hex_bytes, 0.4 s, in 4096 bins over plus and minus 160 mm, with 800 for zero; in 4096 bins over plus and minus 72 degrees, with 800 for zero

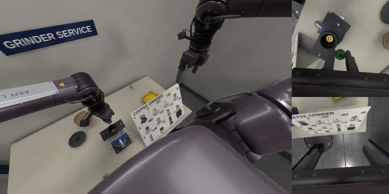R 191 287 365, 0 100 0, 79 0 62, 110. L -217 506 245, 0 100 -1, -92 0 38, 24. Base. Camera 751, 0 77 64, 100 0 0

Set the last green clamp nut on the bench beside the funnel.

8048008018008008000009B5B97B168047F9B9CFFF800800800
